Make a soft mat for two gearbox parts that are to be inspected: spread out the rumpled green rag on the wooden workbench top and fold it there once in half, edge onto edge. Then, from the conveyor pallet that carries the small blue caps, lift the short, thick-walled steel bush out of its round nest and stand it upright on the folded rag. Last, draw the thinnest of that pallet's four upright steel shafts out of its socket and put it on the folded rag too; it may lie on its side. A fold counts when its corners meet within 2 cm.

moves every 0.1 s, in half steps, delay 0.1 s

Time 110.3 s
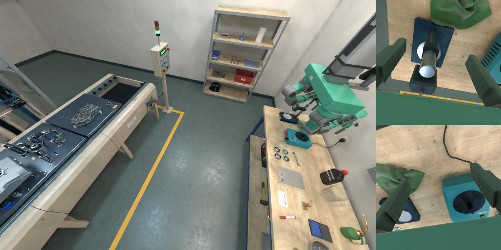C551 R912762458500600500468500405104e825726434 L894755541500600500468500405104e806723531

hold
R500494500 L500494500
R500480500e500482500 L500482500e500482500
R500466500e500466500 L500468500e500468500
R500462500e500460500 L500462500e500460500
R500474500e500470500 L500470500e500470500
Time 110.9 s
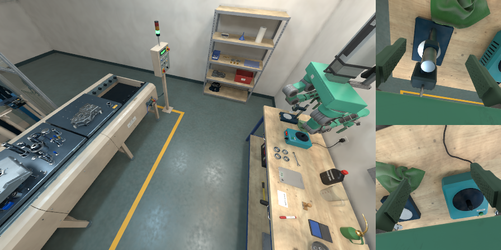C551 R912757458500600500468500405104e825722434 L894750541500600500468500405104e806720531

R500488500 Le500484500
hold
hold
hold
hold
hold
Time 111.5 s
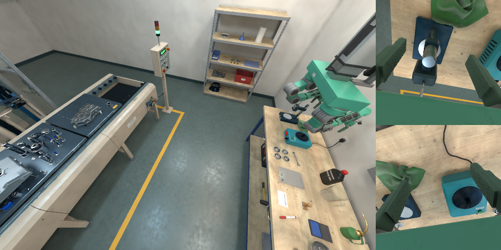C551 R912754458500600500468500405104e824718434 L894748541500600500467500405104e806716531

hold
R494500492500496500500 L507500491500504500500
R488500481500490500500 L513500479500510500500
R482502466500482500500 L516498465500518500500e517508504
R476506458498474501500 L515498457500526500500e519514503
R471508451499468503500 L514498449502532499500e516516502
R466510449498464505500e482504488 L508498445502536499500e512508502
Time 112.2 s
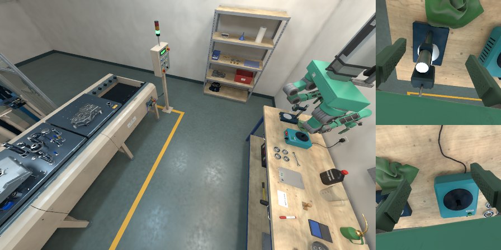C551 R908755452500600500479500402104e821720431 L897747534500600500456500410104e809717532

R468510448497462503500 L501498445500538500500e507504501
R467512451497460503500 L497498450501540502500
R467512451498460505500 L495498450500540500500
R468512453498462505500 L495498450500538500500
R468512453497462503500 L497496450500538500500e506504500
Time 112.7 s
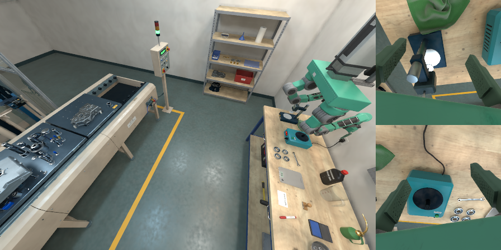C551 R900758439497600497514498401104e812722426 L897747521500600501428501430104e810718532

R467512451497462503500 L496496448503540501500
R470512452498462505500 L497496450503538501500
R470512452498462505500 L495496450500538500500
R470512452498460505500 L495498450500538500500
R469512450497460503500 L494498448500540500500
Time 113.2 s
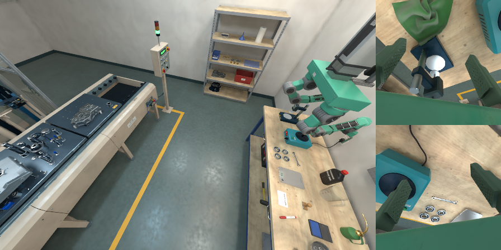C551 R891761426495600494547497412104e804723423 L896746508500600503409501459104e812717532

R469512450497460503500 L496496448501540502500
R470512452497462503500 L497496450501538502500e517500493
R470512452496462506500 L497496450502538499500e518506491
R470510452495462504500 L495498450502538499500e516506491
R470510452497462503500 L495496450500540500500
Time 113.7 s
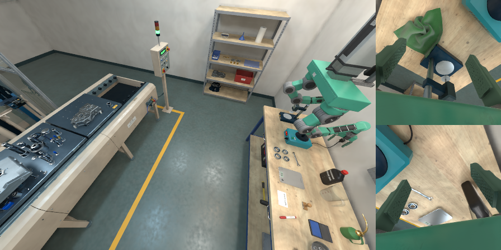C551 R883764414494599490576498434104e795723420 L895745494500600504400501494104e816717531

R470512452498462505500 L495498450501538502500
R474510457498466505500 L496498454500534500500
R477510464499472503500 L497498462500528500500
R483506475498480501500 L498498473500522500500
R489504483498486501500 L499498481500514500500
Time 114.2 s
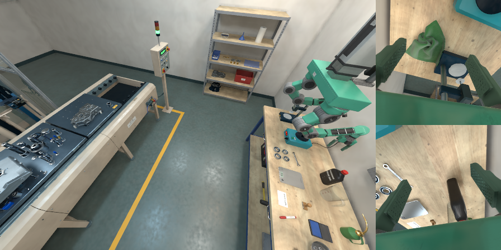C551 R876766402495599487592500462104e787723419 L894745482501600505403500526104e819716528

R494502492 L501498491500506500500
L499500498500502500500
R500500500 L500500500
hold
hold
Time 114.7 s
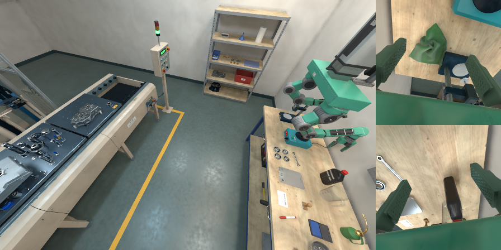C551 R874767400496599486595500467104e785724419 L893745480502600505405500532104e820715527

B500506500
B500515500
B499526500
B499537500
B499546500
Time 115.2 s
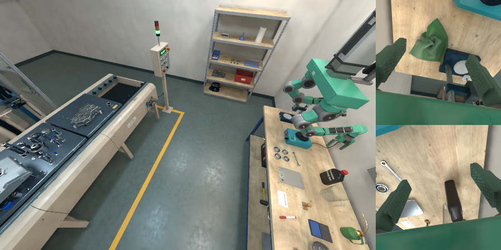C551 R876767407496599486594500467104e787723425 L896745487502600505405500532104e822715533

B499554500
B499560500
B499564500
B498567501
B498568501
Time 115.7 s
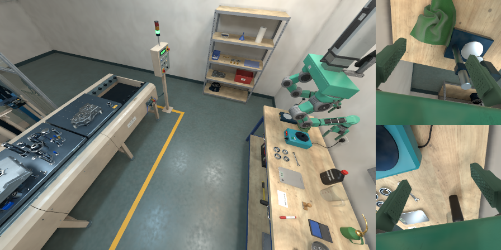C551 R886767436496599486594500467104e796723453 L905745516502600505405500532104e831715561

B498567500
B499564500
B499560500
B499553500
B499545500
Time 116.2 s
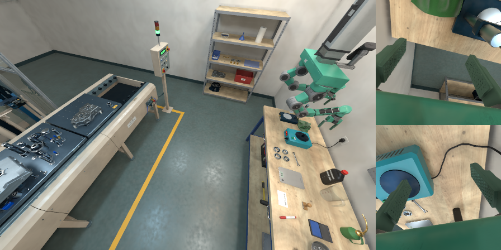C551 R896767469496599486595500467104e806723486 L915745550502600505405500532104e841715594

B499536500
B499526500
B500515500
hold
hold
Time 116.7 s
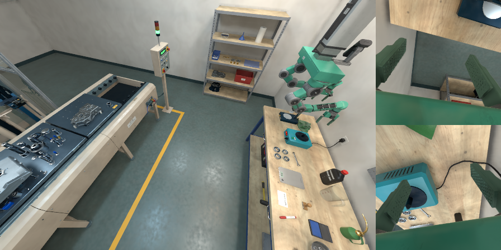C551 R901767484495599486595500467104e812723503 L920745564502600505405500532104e846715611

hold
hold
hold
hold
R499512498 L503512497
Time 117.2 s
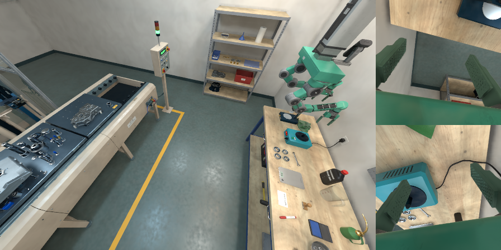C551 R901767483496599486595500467104e812723502 L920745563502600505405500532104e846715610

R499524498 L506526493502500499500
R498534496 L509548490504500498500
R500536496 L511566485506500498500e504526494
R500534496 L516586481507500497500
R498528496 L517594478507500497500
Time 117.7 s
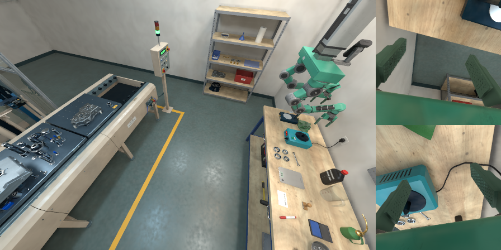C551 R901774482495599486595500467104e811726503 L922756561503600508405500532104e848720609

R499516498 L517588478507500497500
L514576481506500498500
L512556487504500498500
R500500500 L507538491503500497500
L505518496
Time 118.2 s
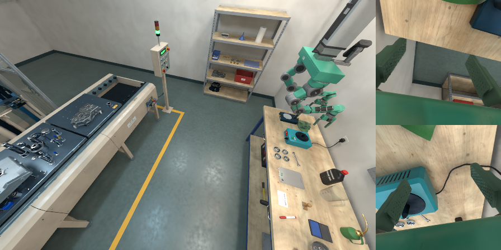C551 R901777482496599486595500467104e810727503 L925775556504599514405499532104e851728606

hold
L502500499
hold
R501502502500498500460 L498500501500500500460
R501508513503494501460 L499502507498500501460
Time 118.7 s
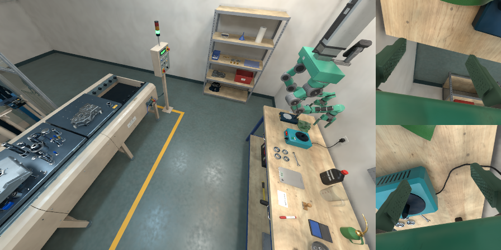C551 R901777482496599486595500467104e810727503 L926777556505599514405500532104e851729606

R502520527503488501460 L500508515496498502460
R505536550504480500500 L501516528494494502500
R509550570508472499460 L501522540491490504500
R510560582510466498460 L503524549488488503460
R510564589510464498460 L503526550488488503460
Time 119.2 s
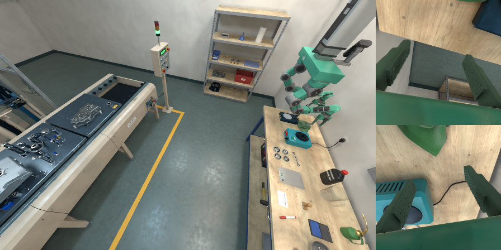C551 R902786494497599490599501484078e810729503 L926780562503600509404500527085e848730609

R509564591510464498460 L502526547490488502460
R509566591511464500463 L502524542490490502462
R510568587509466501500e511506506 L503518533492494501500
R508568577508470499500 L501512523496496502500
R503570559507478497500
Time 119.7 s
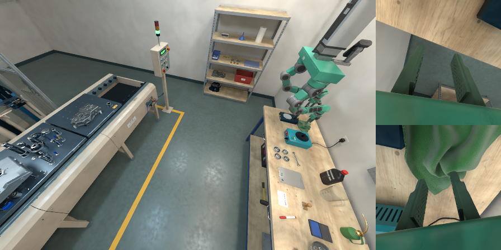C551 R904801515499600497599501513037e811733505 L927786572501600501402500519045e842733614

R498574544506486498500
R497574529
R496570517502498499500
R495560509
R495546504
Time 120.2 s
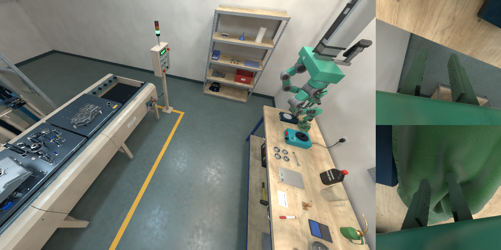C551 R904820525500600500597500525027e814736506 L927787574500600500402500518034e842733614

R499530503
R500518500
hold
hold
R504506498
R512504497500502500500
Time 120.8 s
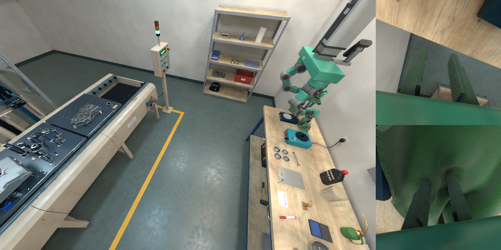C551 R904827526500600500597500525027e815737507 L927787574500600500402500518034e842733614

R526504496500504500500
R540504497500508500500
R552504500498510501500
R558504504498514501500
R560504510500516500500 L501500502
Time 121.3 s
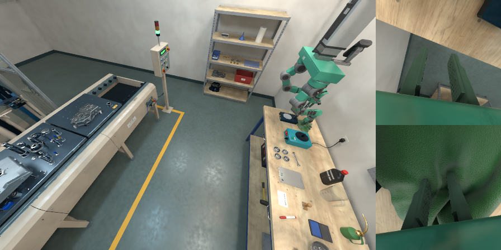C551 R910826526500600500598500521027e823736508 L927787573500600500402500518034e842733614

R559504517500518500500
R554500521500520500500 L500500500498500501500
R548496523499518498500
R535486516499514498500
R521472509500508500500
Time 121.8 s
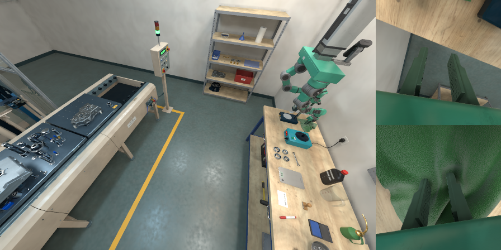C551 R926826530500600500600500504027e839731512 L927787574500600500402500518034e842733614

R505454491502504499500
R496442476502500499506
R484444455500496500500
R478448442498488501500 L499504498
R471464423498480501500 L494510492
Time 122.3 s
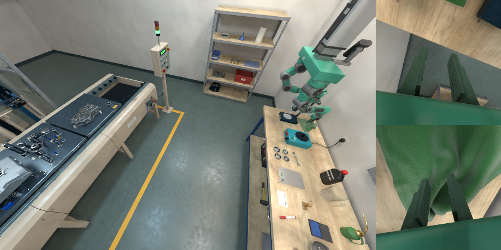C551 R928815526501600500600499502027e836731510 L927787574500600500402500518034e842733614

R468476411500472500500 L489518483
R466488406501470502500 L484528472
R469492413498472501500e468498481 L481538464
R477494434498478501500e478496488 L477542460
R484496457500484500500e485498491 L477542460
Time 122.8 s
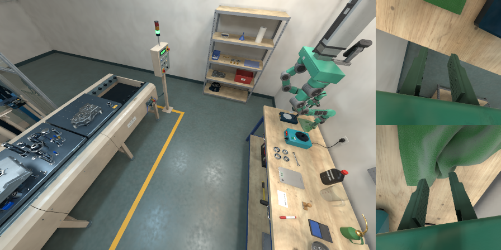C551 R920809507500600501598500522033e826732504 L924791569500600500402500518034e841734614

R493498477e494500496 L478544462
R497500493 L480542461
R500500500498500501500 L483540464
L489536468
L492528480
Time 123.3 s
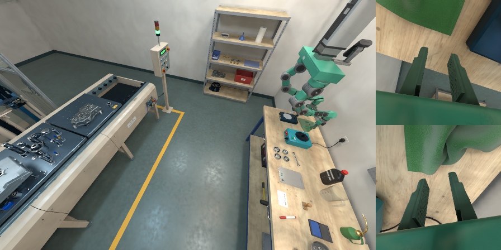C551 R917808499500600500595500531033e824732503 L918803558500600500402500518034e842736614

L494518485
L498510494
hold
hold
L500500500
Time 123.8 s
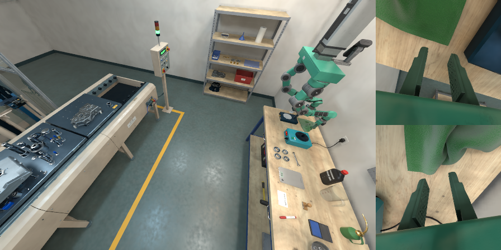C551 R917808499500600500595500531033e824732503 L917808555500600500402500518034e843737613

R498500501
R489504500500504500500 L497504497498502501500
R478510500500508500500 L492510497496504502500
R459520500500516500500 L486520497492508501500
R446528500500522500500 L483526496490510502500
R440536501500524500500 L481534495490512502500
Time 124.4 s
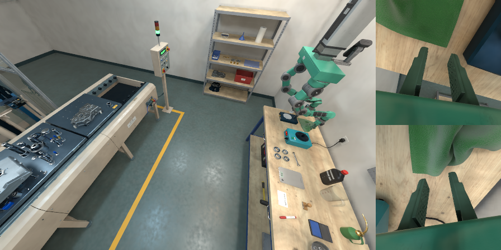C551 R915809499500600500596500527033e819733503 L916809554499600498402500520034e842738614

R448540500500522500500 L484540493490510502500
R466546501500516500500 L488548496492506501500
R479552502500510500500 L493552499496504500500
R492548501 L498546501497502499500
R497538499 L502536499
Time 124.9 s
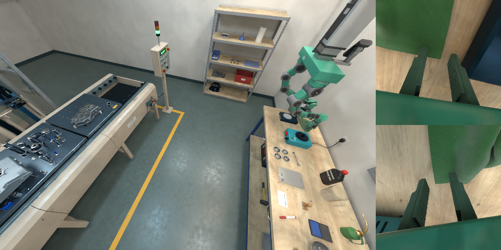C551 R902821499500600500600500509033e810736503 L912821553497599490404500529034e840739615

R502526499 L500526500
R500516500 L500516500
hold
hold
hold
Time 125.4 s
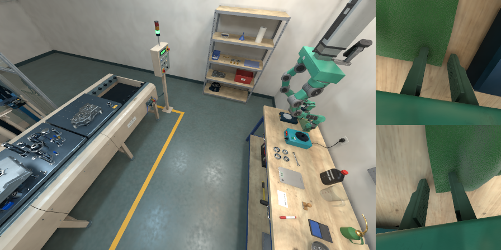C551 R902826499501600500600499508032e811737503 L912826553498599489404501529033e840740615

R498506501501500502494 L498506501501500502494
R500506500 L500506500
R503506501501500502488 L504506500501500502487
R504508500 L506508500
R507508501501500502482 L506508500500500500480
R504508500 L506508500
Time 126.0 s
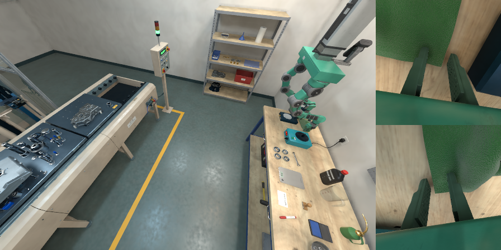C551 R903827499501600500600499508025e812737503 L913826552498599489404501529029e841740614

R503506501500500500491 L504508500501500502490
R505506502500500500493 L506506500501500502493
R505506502 L506506500501500502494
R504504500 L504506500500500500494
L501506502500500500494
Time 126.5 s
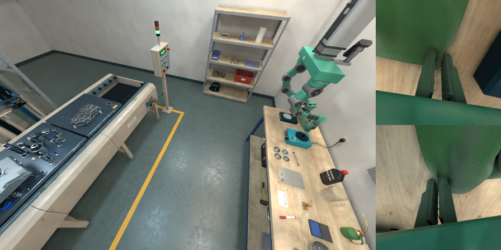C551 R905828500501600500600499508005e814737503 L915827552498599489404501529012e843740613

hold
R500504500498498501490
hold
R498504501500500500500 L497506503501500502495
hold
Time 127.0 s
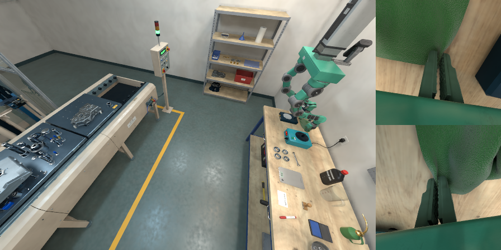C551 R906828500500600500600500509004e815737503 L916827552498599489404501529006e843740613

hold
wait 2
R496496502 L495496504
R495484504 L496484506
R492468507 L494468507502500499490
R493452509 L497452508
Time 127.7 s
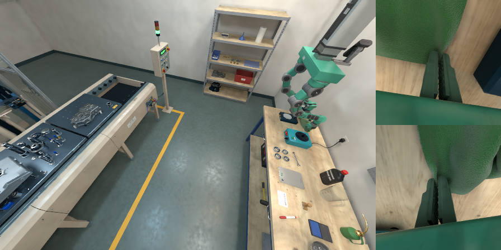C551 R905826500500600500600500508004e814737503 L915826552497599489404501529005e843740613

R489436511500504500500 L494436511
R485424515500506500500 L492424516503502501500
R480416521501510502500 L489418520
R478414524501516502500 L488416522504502500500
R476412525499520503500 L486414525506502500500
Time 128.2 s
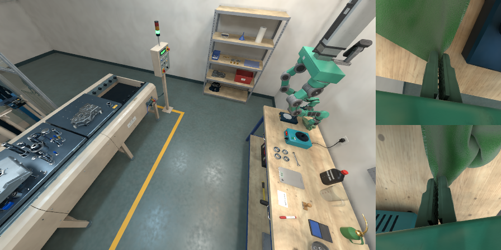C551 R901809504501600500600499504004e807735504 L913809556498599490404501529005e838738616

R474410526499522503500 L485410528506502500500
R475410528501522502500e491492499 L485412528506502500500e487474510
R473410528501522502500 L485410528506502500500
R473410528500524500500 L485410528508502499500
R474416526501522502500 L487416527508502499500
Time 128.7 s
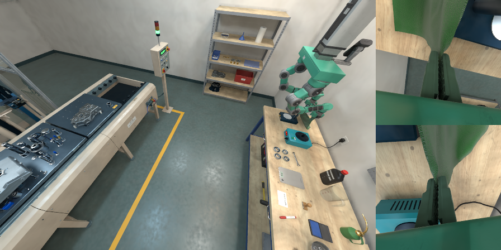C551 R895786511501600500599499485004e801732504 L910786563499600494405501531004e833732620

R478422524501520502500 L488424522506502500500
R482434520501516502500 L490436519504502500500
R486454514501512502500 L493454514
R490470508500508500500 L495470509503500501500
R495486504 L498486505503500501500
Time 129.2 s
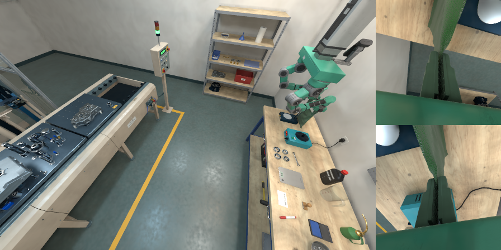C551 R890767516500600500595500470004e799728503 L907767568500600499405501532004e831727621

R496496502498502501500
hold
L500500500
hold
hold
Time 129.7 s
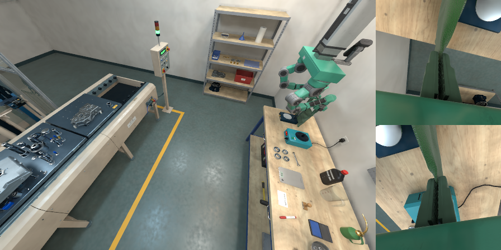C551 R889765517500600500595500468004e798727503 L907766569500600500405500532004e832726621

hold
hold
hold
hold
R509506496 L509506496
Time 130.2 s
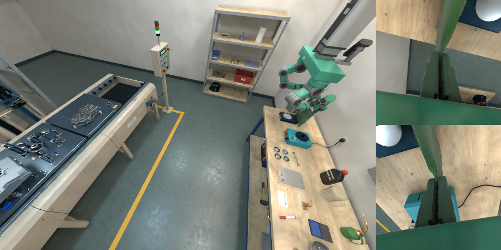C551 R889765517500600500595500468004e798727503 L907766569500600500405500532004e832726621

R520514492 L521514494
R536526487 L536526487
R548536485 L546536486499500498500
R559550480500500496500 L558552483498500496500
R566562477500502494500 L564562478498500494500
